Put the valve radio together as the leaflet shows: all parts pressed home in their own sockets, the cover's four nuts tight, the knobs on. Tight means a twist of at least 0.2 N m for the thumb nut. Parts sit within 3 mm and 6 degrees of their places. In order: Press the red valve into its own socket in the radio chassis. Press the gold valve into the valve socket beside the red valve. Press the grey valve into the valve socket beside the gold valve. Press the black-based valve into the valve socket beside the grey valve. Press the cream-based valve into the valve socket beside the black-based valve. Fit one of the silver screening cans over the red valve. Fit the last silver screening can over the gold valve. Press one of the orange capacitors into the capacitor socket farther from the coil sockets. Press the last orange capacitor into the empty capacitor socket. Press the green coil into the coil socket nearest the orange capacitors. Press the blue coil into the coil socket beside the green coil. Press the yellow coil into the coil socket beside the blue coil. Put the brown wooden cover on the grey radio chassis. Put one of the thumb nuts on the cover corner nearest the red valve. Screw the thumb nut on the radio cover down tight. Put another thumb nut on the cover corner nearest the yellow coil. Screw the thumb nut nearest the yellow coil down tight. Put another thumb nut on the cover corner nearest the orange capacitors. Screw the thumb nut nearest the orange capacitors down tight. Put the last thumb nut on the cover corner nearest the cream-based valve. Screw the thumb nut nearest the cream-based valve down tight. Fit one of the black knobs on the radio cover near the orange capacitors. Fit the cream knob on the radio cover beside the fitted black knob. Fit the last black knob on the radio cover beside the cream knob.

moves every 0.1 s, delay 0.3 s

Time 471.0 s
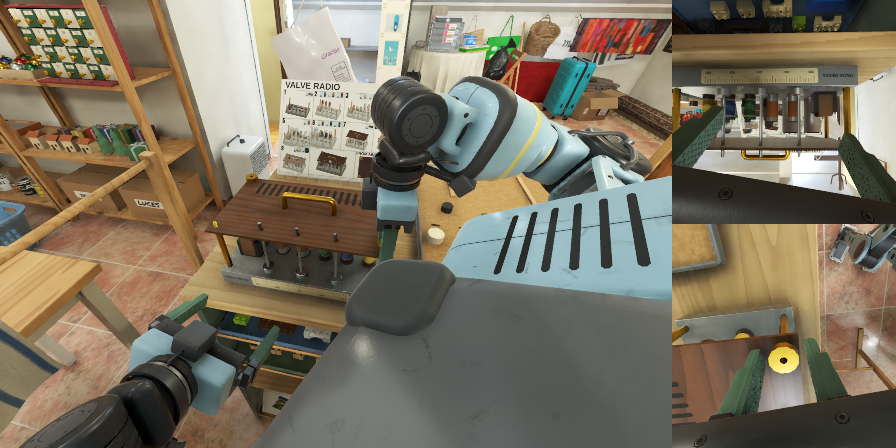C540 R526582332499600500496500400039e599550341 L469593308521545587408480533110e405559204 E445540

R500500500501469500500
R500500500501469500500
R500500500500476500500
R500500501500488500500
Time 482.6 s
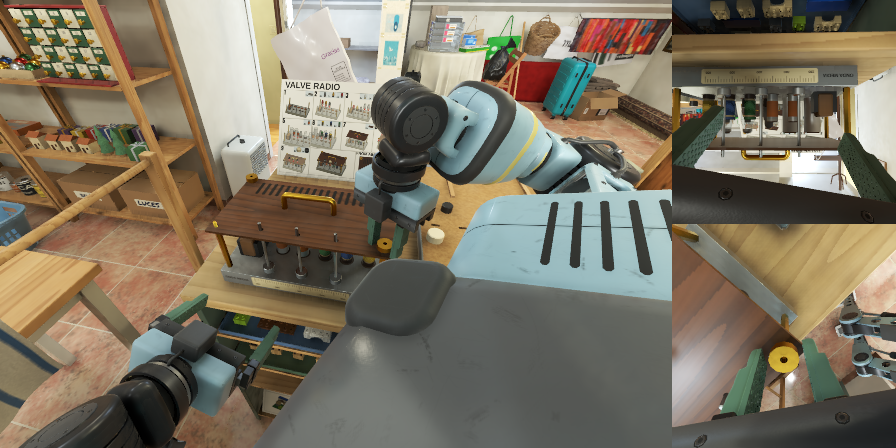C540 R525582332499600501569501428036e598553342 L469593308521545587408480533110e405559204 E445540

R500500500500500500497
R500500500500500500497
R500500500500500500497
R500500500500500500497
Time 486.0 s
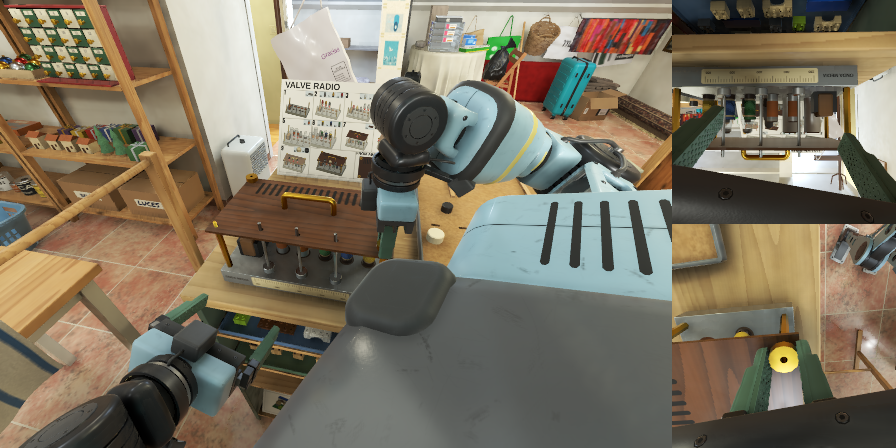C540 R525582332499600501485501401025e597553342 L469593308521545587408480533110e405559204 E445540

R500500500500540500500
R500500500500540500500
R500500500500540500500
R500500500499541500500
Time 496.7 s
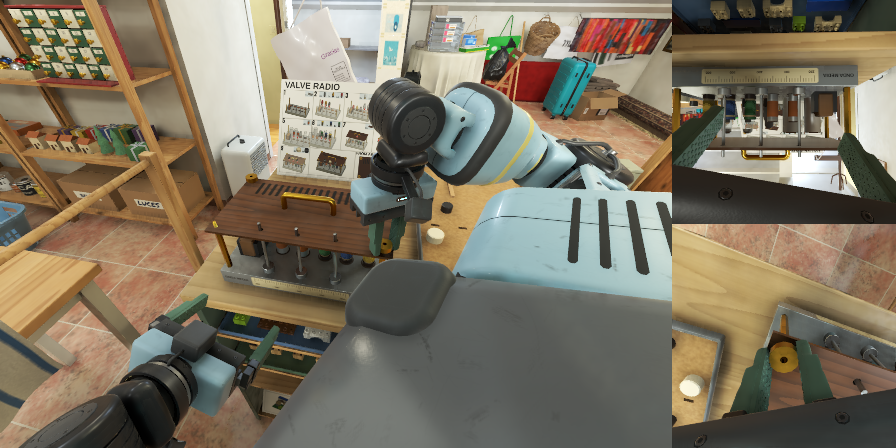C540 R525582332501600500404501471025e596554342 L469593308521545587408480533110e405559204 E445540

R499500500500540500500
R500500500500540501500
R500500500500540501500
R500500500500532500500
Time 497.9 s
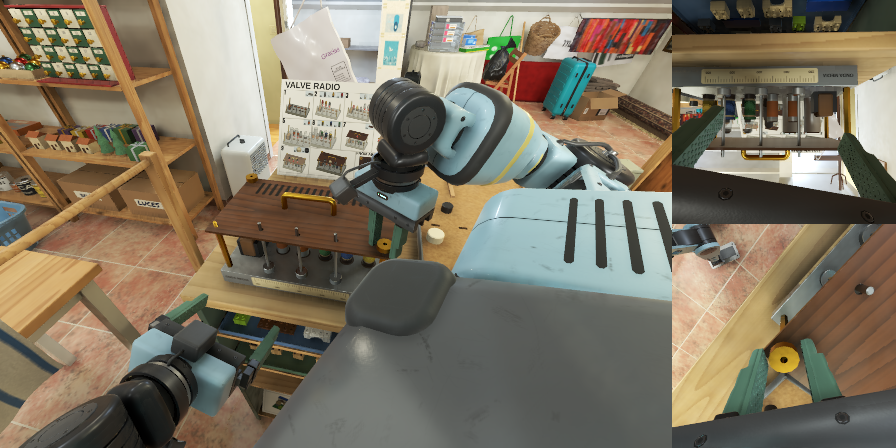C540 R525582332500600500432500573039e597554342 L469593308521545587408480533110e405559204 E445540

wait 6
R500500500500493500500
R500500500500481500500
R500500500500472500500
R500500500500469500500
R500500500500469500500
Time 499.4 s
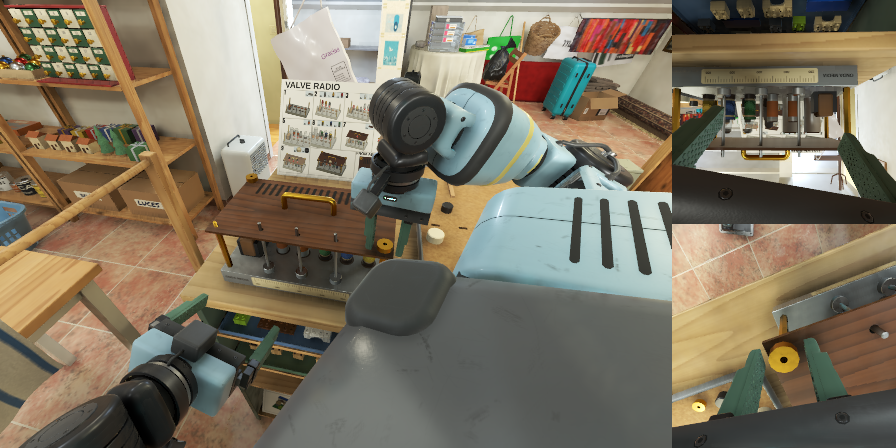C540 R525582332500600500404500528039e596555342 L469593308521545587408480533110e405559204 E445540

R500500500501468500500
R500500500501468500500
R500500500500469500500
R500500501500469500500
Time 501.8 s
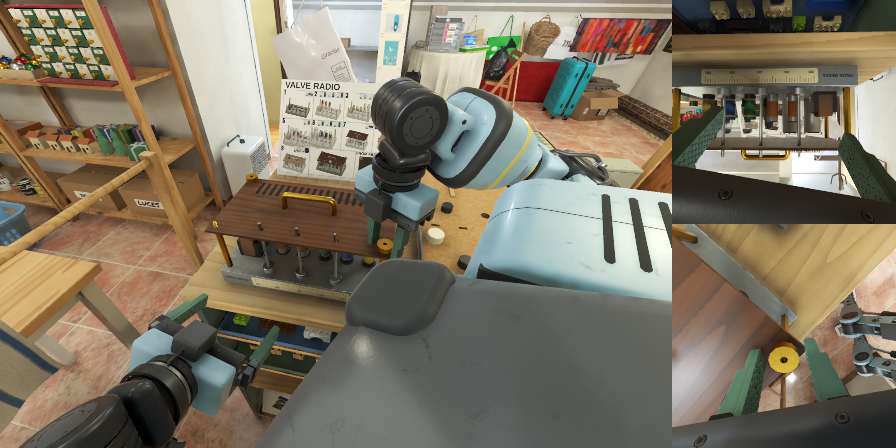C540 R525582332499600500568501427039e595559342 L469593308521545587408480533110e405559204 E445540

hold
hold
R500500500500500500497
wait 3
R500500500500500500497
hold
R500500500500500500497
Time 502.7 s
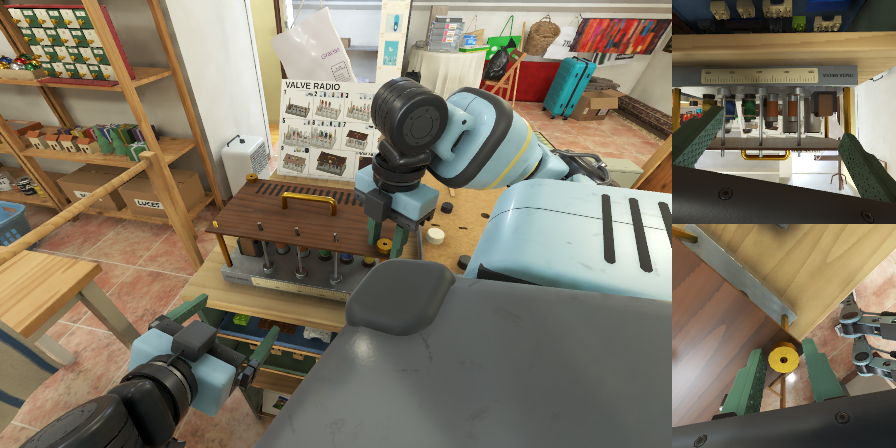C540 R525582332499600500568501427036e595559342 L469593308521545587408480533110e405559204 E445540

hold
R500500500500500500497
hold
R500500500500500500497
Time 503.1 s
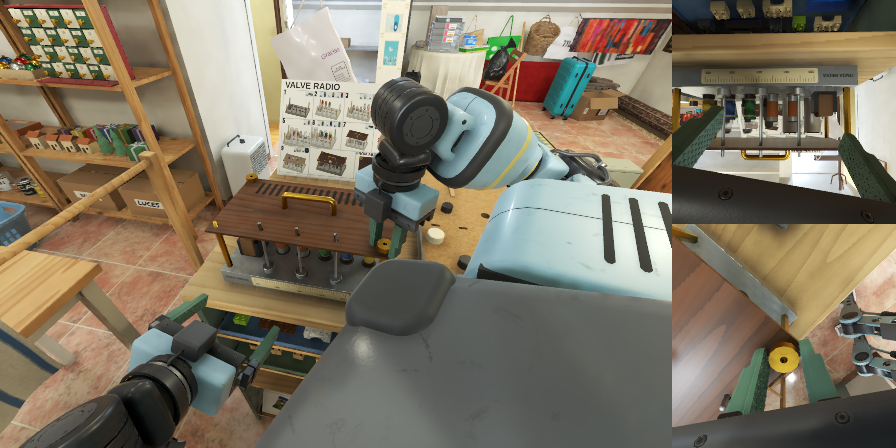C540 R525582332499600500568501427030e595559342 L469593308521545587408480533110e405559204 E445540

hold
R500500500500500500497
hold
hold
R500500500500500500497
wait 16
R500500500500509500500
R500500500500525500500
R500500500500536500500
R500500500500540500500
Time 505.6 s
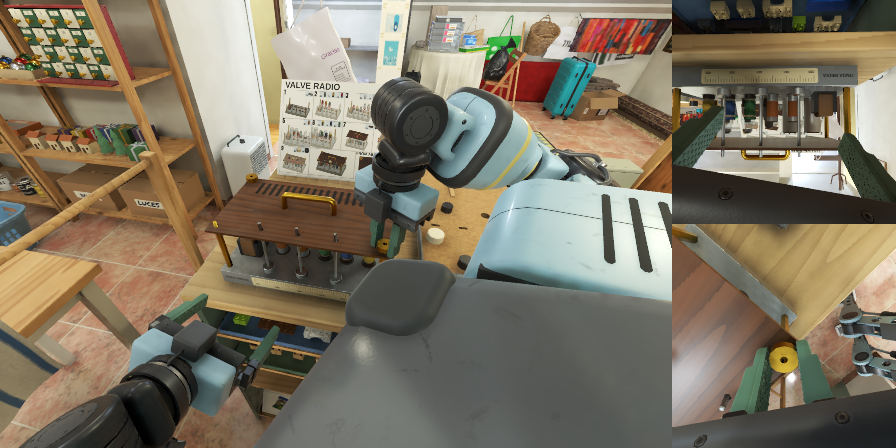C540 R525582332499600500568501427025e595559342 L469593308521545587408480533110e405559204 E445540

R500500500500540500500
R500500500500540500500
R500500500500540500500
R500500500500541500500
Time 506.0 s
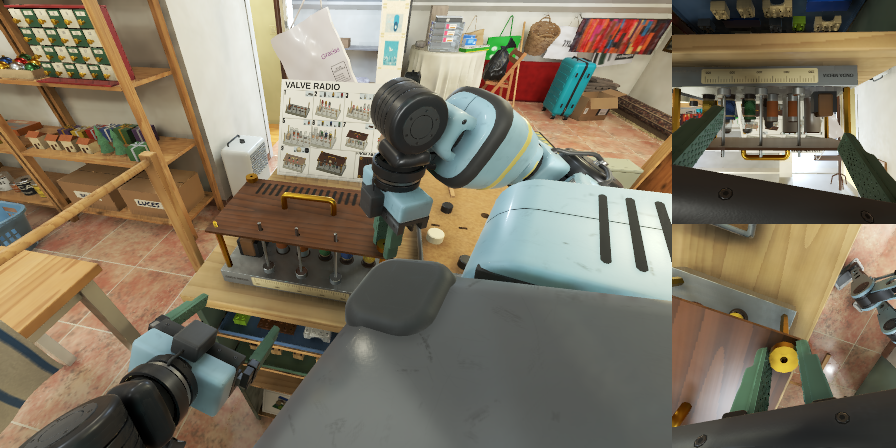C540 R525582332499600501529501404025e595558342 L469593308521545587408480533110e405559204 E445540

R500500500499541500500
R500500500499540500500
R500500500500540500500
R500500500500540500500
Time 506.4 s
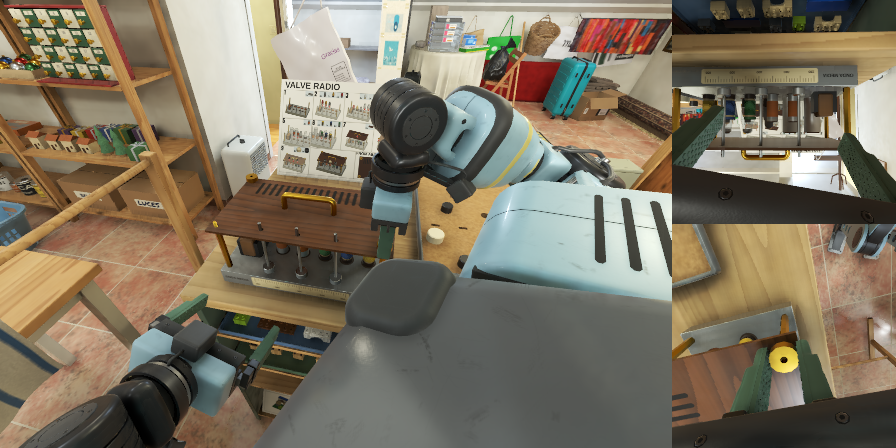C540 R525582332500600501470501405025e596557342 L469593308521545587408480533110e405559204 E445540

R500500500500540500500
R500500500500540500500
R500500500500540500500
R500500500500541500500
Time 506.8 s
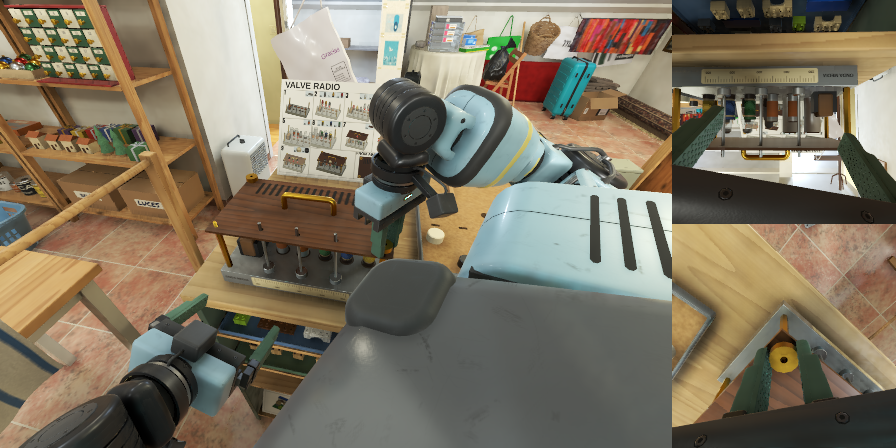C540 R525582332500600501421501438025e596556342 L469593308521545587408480533110e405559204 E445540

R500500500500541500500
R500500500500540500500
R500500500500540500500
R500500500500540500500
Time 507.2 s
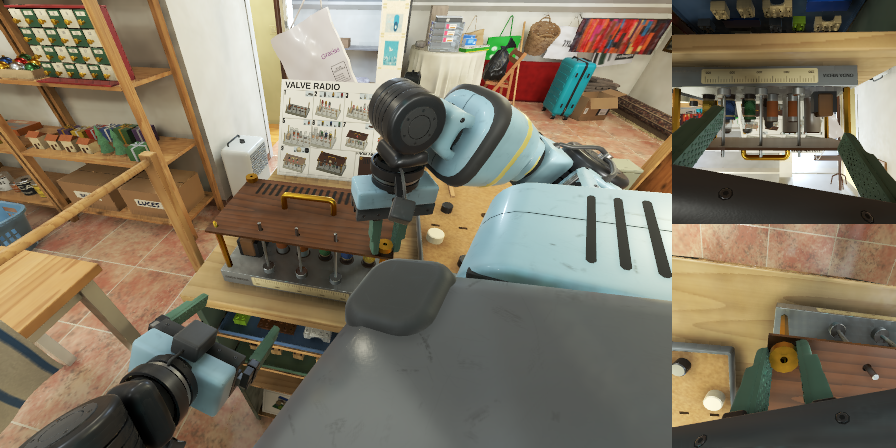C540 R525582332501600500400501494025e596556342 L469593308521545587408480533110e405559204 E445540

R500500500500540500500
R500500500500531500500
R500500500500516500500
hold
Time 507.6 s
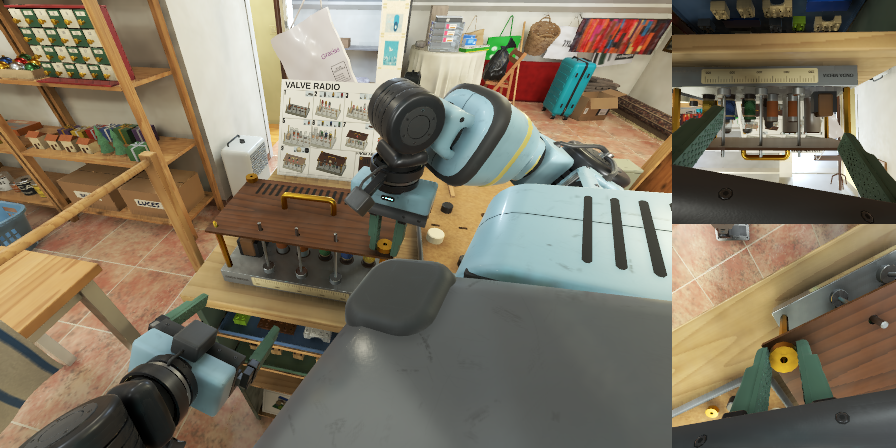C540 R525582332501600500414501551025e596555342 L469593308521545587408480533110e405559204 E445540

hold
R500500500500500500514
hold
hold
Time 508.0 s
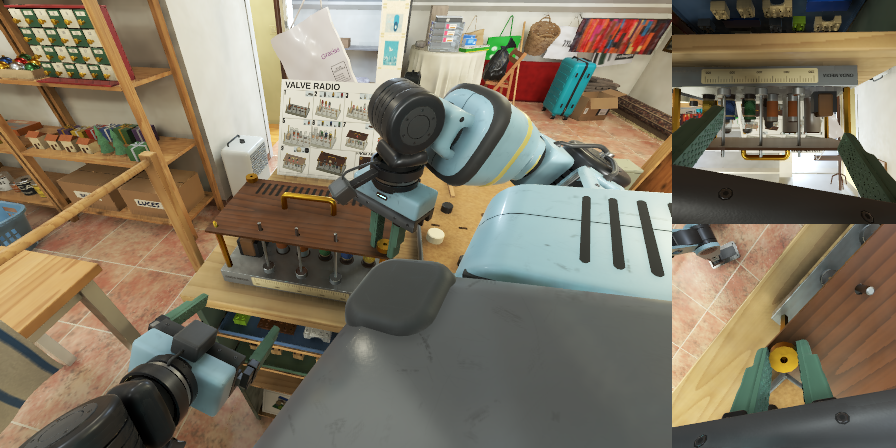C540 R525582332501600500432501573025e596555342 L469593308521545587408480533110e405559204 E445540

hold
hold
hold
hold
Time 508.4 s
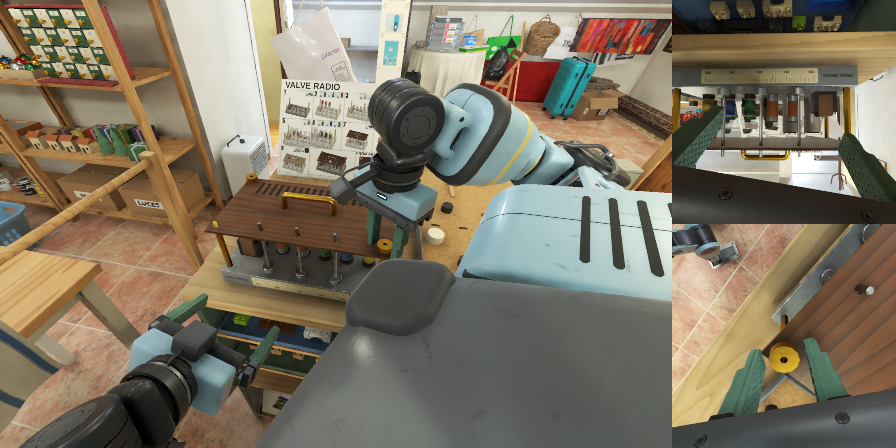C540 R525582332501600500432501573039e596555342 L469593308521545587408480533110e405559204 E445540

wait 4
R500500500500493500500
R500500500500481500500
R500500500500472500500
R500500500500469500500
R500500500500469500500
R500500500500469500500
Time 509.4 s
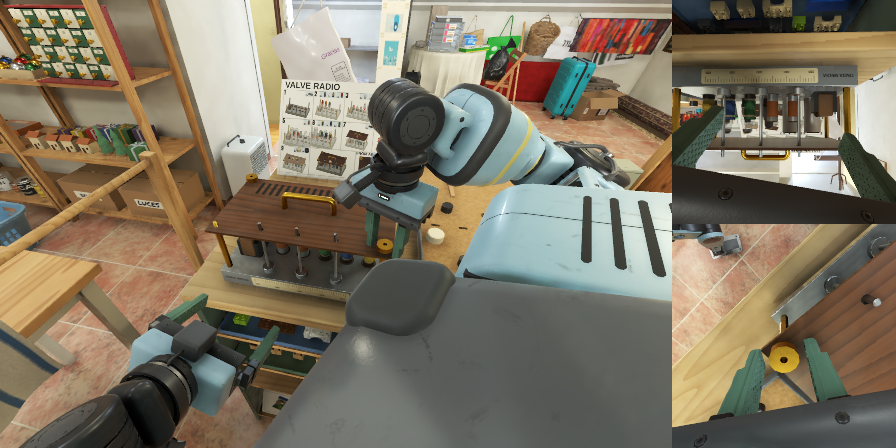C540 R525582332501600500420501560039e596555342 L469593308521545587408480533110e405559204 E445540

R500500500500468500500
R500500500500469500500
R500500501500469500500
R500500501501469500500
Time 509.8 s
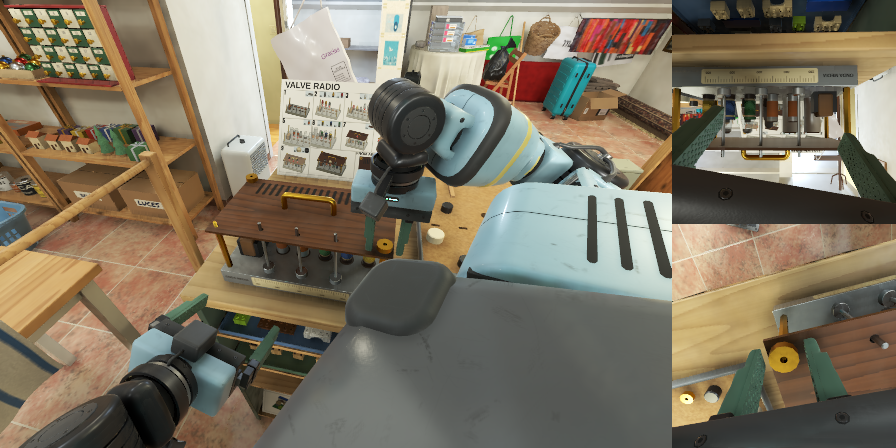C540 R525582332501600500402501517039e596556342 L469593308521545587408480533110e405559204 E445540

R500500500501469500500
R500500499500469500500
R500500500500469500500
R500500500500469500500
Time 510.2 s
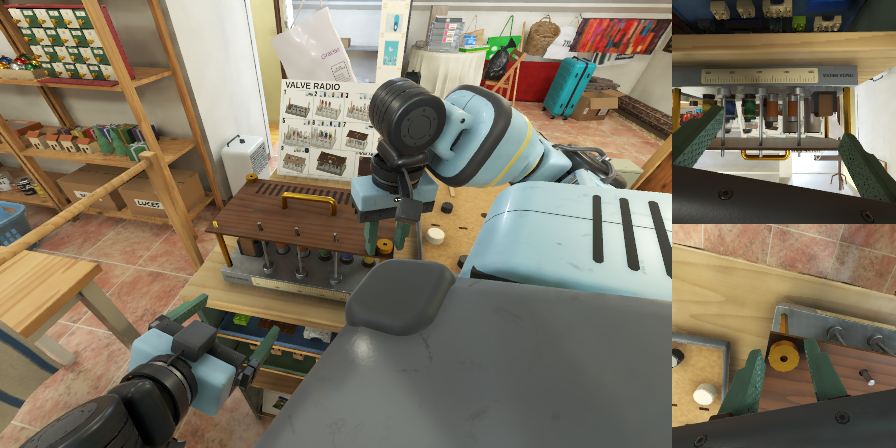C540 R525582332500600501404501471039e596557342 L469593308521545587408480533110e405559204 E445540

R500500500500469500500
R500500500500469500500
R500500500500469500500
R500500500500469500500
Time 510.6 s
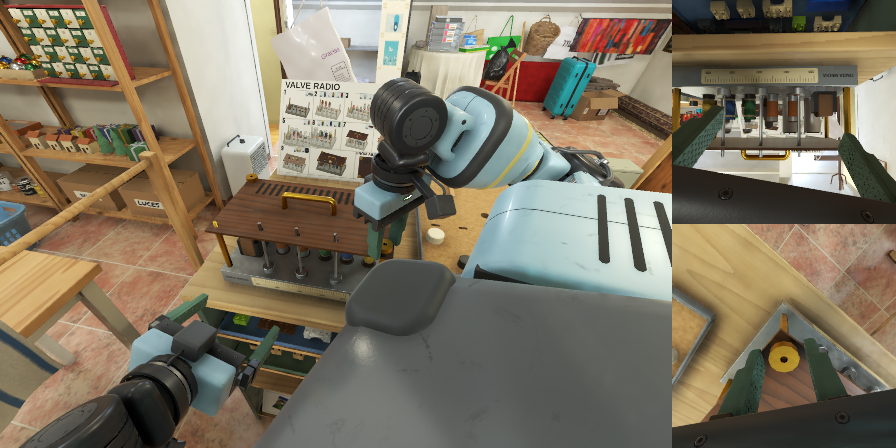C540 R525582332500600501427501431039e595558342 L469593308521545587408480533110e405559204 E445540

R500500500501469500500
R500500500501469500500
R500500500500469500500
R500500500500469499500
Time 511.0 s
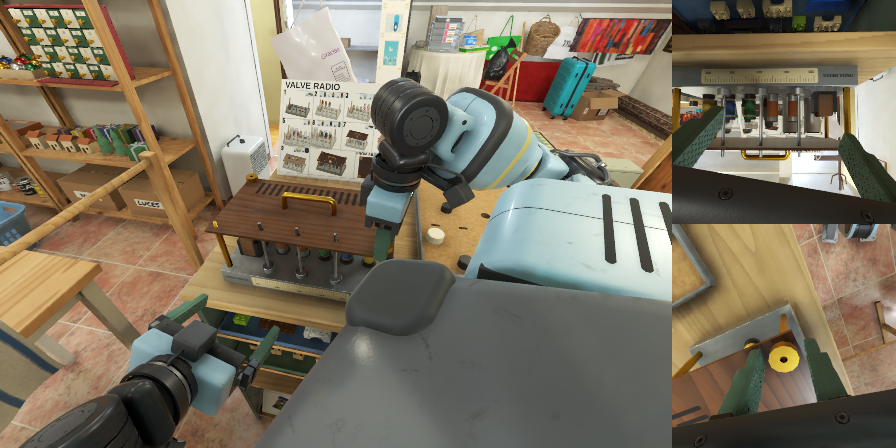C540 R525582332499600501466501406039e595559342 L469593308521545587408480533110e405559204 E445540

R500500500500468500500
R500500500500468500500
R500500500500469500500
R500500500501469500500
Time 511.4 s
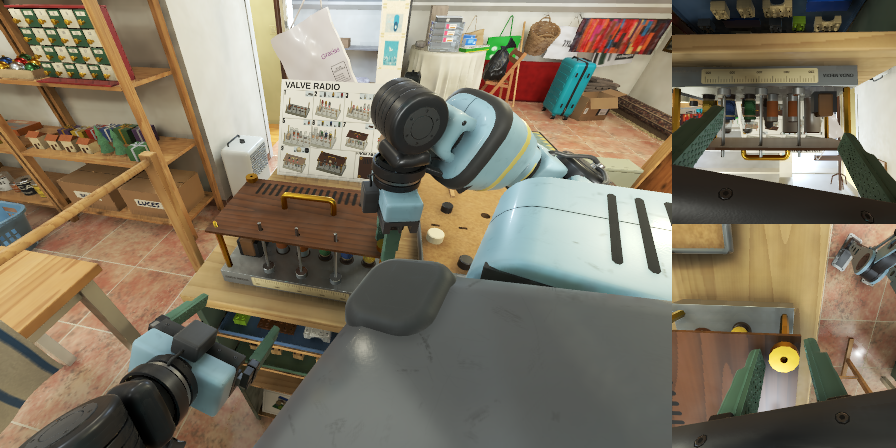C540 R525582332499600501512501401039e595559342 L469593308521545587408480533110e405559204 E445540

R500500500500469500500
R500500500500476500500
R500500500500488500500
hold
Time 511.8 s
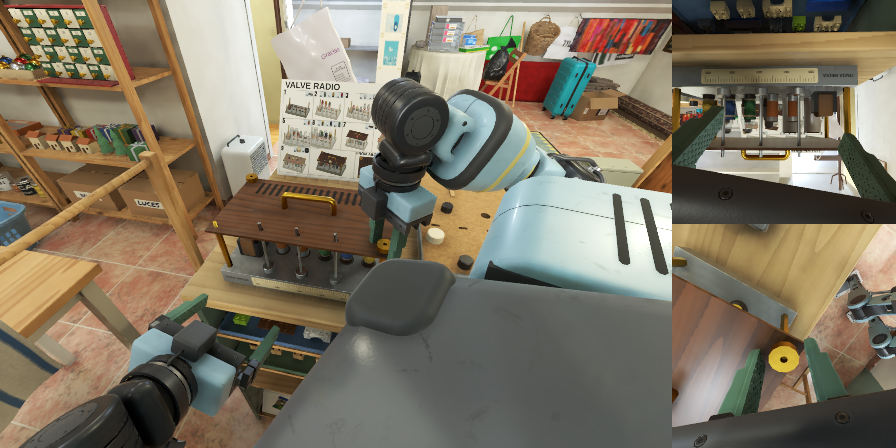C540 R525582332498600501555502417039e595561342 L469593308521545587408480533110e405559204 E445540

hold
hold
hold
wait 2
R500500500500500500497
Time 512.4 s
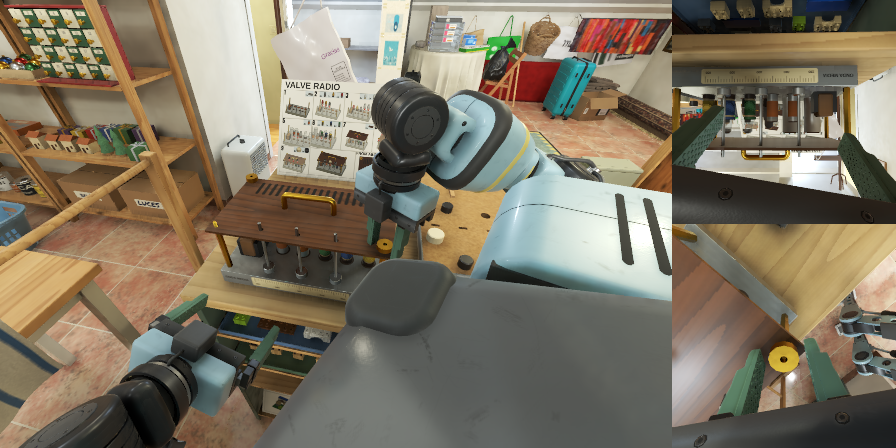C540 R525582332498600500568501427039e594561342 L469593308521545587408480533110e405559204 E445540

hold
R500500500500500500497
hold
R500500500500500500497
hold
R500500500500500500497
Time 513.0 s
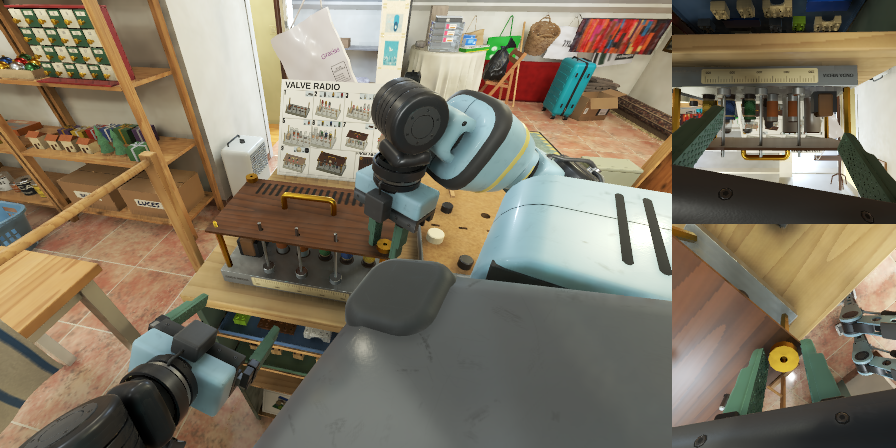C540 R525582332498600500568501427033e594561342 L469593308521545587408480533110e405559204 E445540

hold
R500500500500500500497
hold
R500500500500500500497
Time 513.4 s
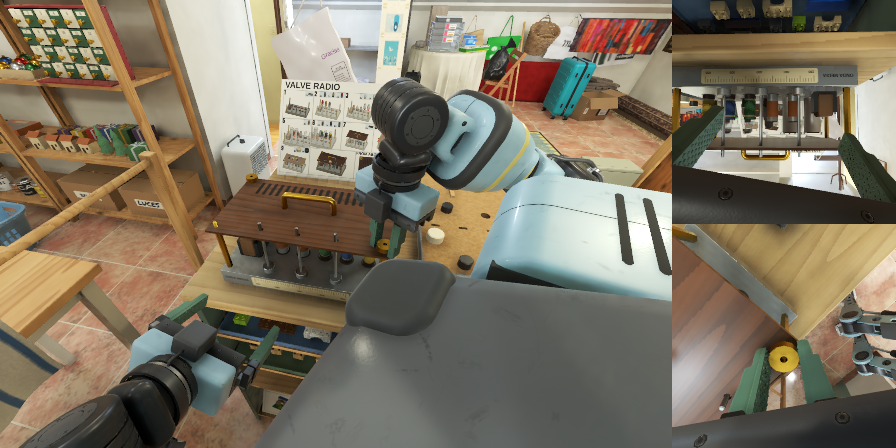C540 R525582332498600500568501427027e594561342 L469593308521545587408480533110e405559204 E445540

hold
hold
R500500500500500500497
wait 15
R500500500500509500500
R500500500500525500500
R500500500500537500500
R500500500500540500500
R500500500500540500500
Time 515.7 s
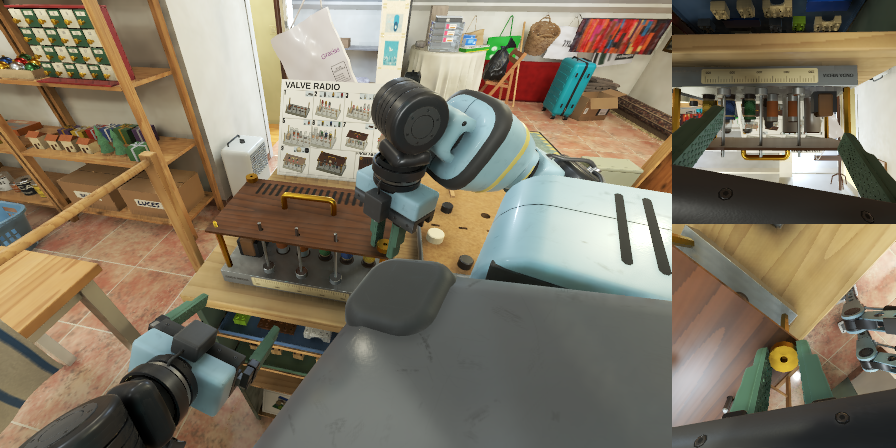C540 R525582332498600500561501421025e594561342 L469593308521545587408480533110e405559204 E445540

R500500500500540500500
R500500500500540500500
R500500500500540500500
R500500500499541500500
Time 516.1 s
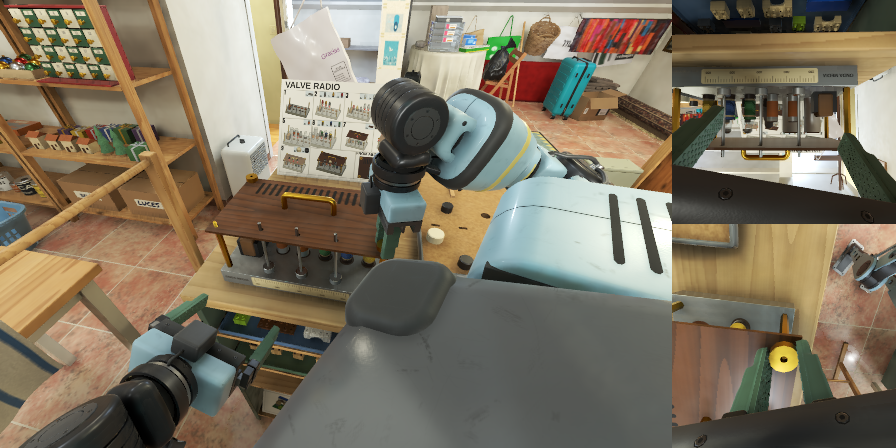C540 R525582332499600501506501400025e595560342 L469593308521545587408480533110e405559204 E445540

R500500500499541500500
R500500500500540500500
R500500500500540500500
R500500500500540500500
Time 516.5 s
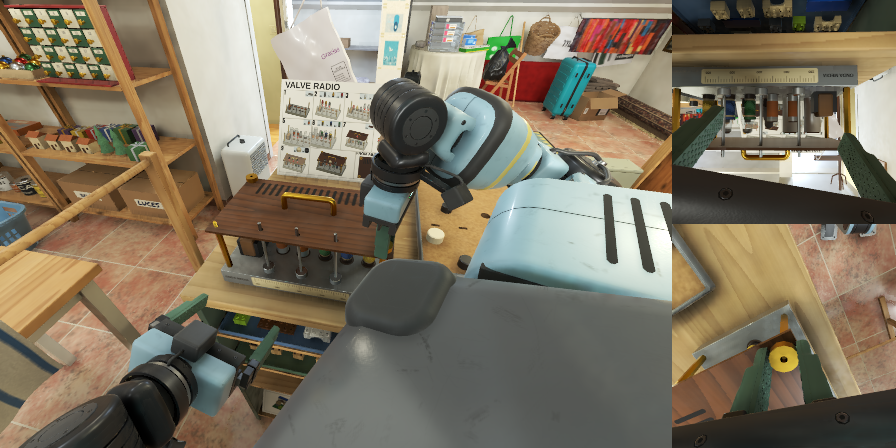C540 R525582332500600501449501414025e595558342 L469593308521545587408480533110e405559204 E445540

R500500500500540500500
R500500500500540500500
R500500500500541500500
R500500500500541500500
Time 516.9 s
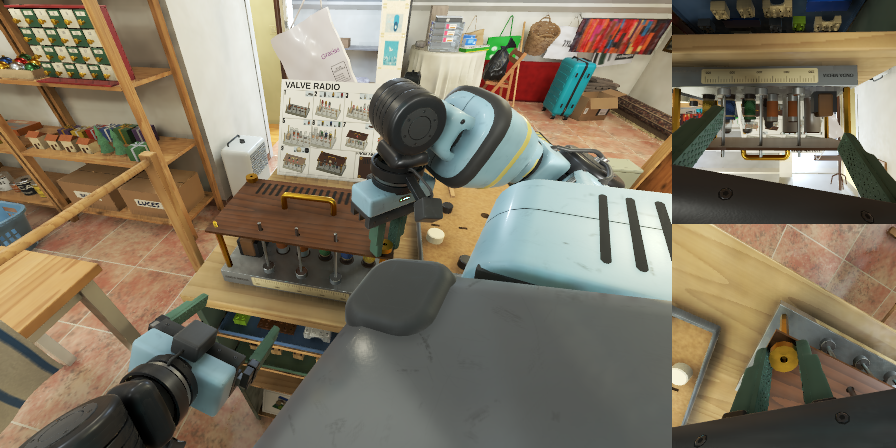C540 R525582332500600501409501458025e595557342 L469593308521545587408480533110e405559204 E445540

R500500500500540500500
R500500500500540500500
R500500500500540501500
R500500500500540501500
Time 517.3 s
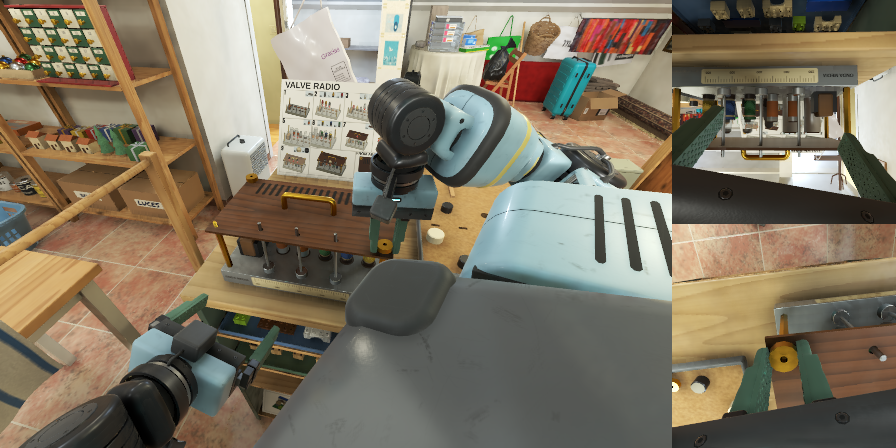C540 R525582332501600501401501517025e595556342 L469593308521545587408480533110e405559204 E445540

R500500500500531500500
R499500500500516500500
hold
hold
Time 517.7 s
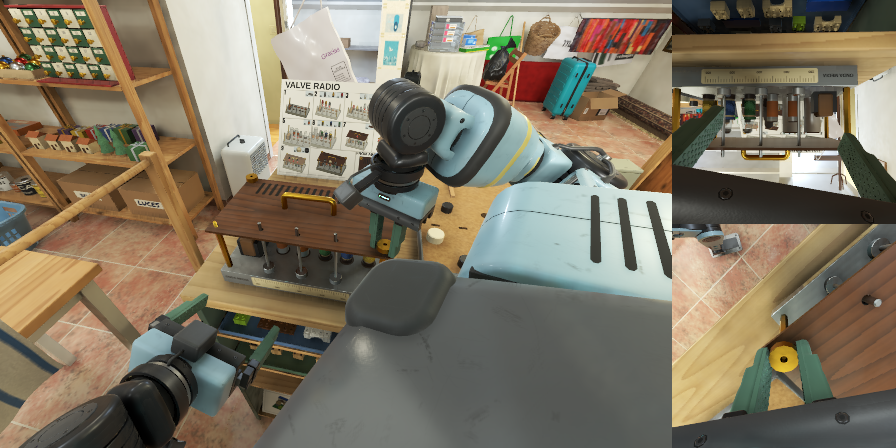C540 R525582332501600500427500568025e596556342 L469593308521545587408480533110e405559204 E445540

hold
R500500500500499500514
hold
hold
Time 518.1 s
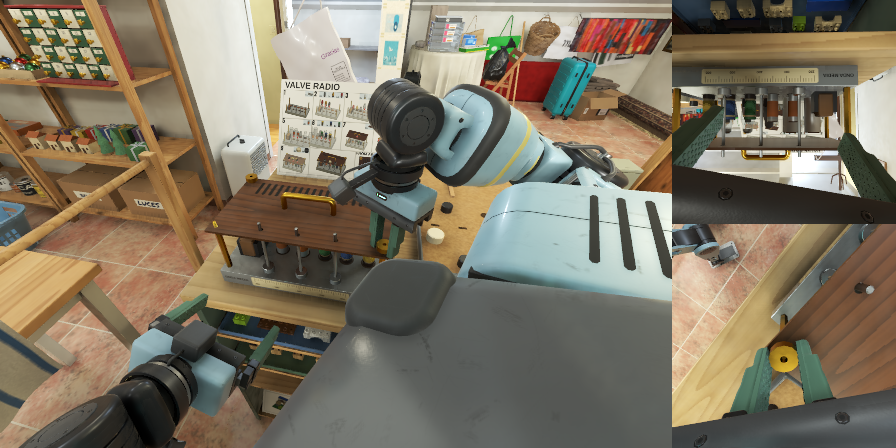C540 R525582332501600500433500574025e596556342 L469593308521545587408480533110e405559204 E445540

hold
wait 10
R500500500500500500497
hold
R500500500500500500497
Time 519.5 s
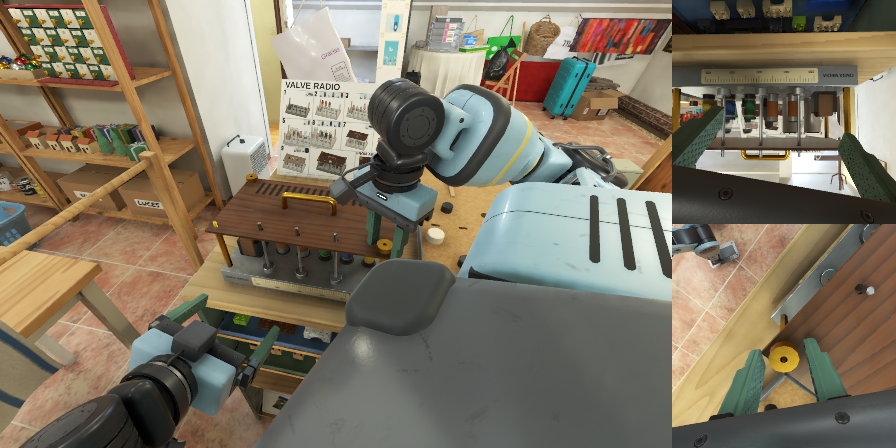C540 R525582332501600500432500573039e596556342 L469593308521545587408480533110e405559204 E445540

hold
R500500500500500500497
hold
R500500500500500500497
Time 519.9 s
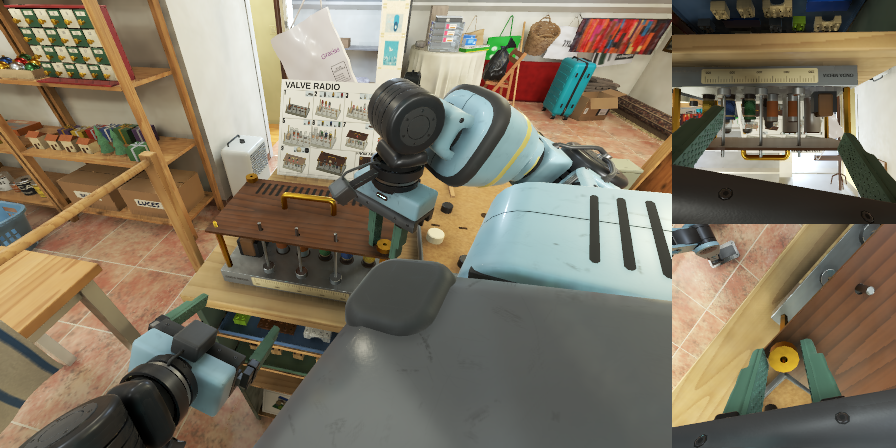C540 R525582332501600500432500573033e596556342 L469593308521545587408480533110e405559204 E445540

hold
R500500500500500500497
hold
R500500500500500500497
